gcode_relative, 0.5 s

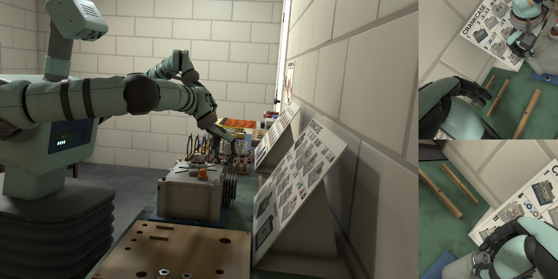R 496 194 977, 0 -1 -100, 99 16 0, 16, tips 11 25 105, 18 55 105, 3 52 106. L 364 362 1092, 1 0 -100, -98 19 -1, 66, tips 13 0 105, 20 -79 106, 5 -78 105. Camera 741 -872 1241, -26 95 -18, 96 28 6

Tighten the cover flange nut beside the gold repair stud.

T1 G91 G1 X-0.6 Y-1.2 Z0.9 A-0.3 B0.5 C54.5 S27.8
T1 M100 (thumb) 0.2 -4.3 0.0
T1 M100 (index) -0.1 4.0 0.0
T1 M100 (middle) 0.9 3.9 -0.1
T2 G91 G1 X-0.3 Y-0.5 Z0.2 A0.0 B0.0 C0.0 S66.2
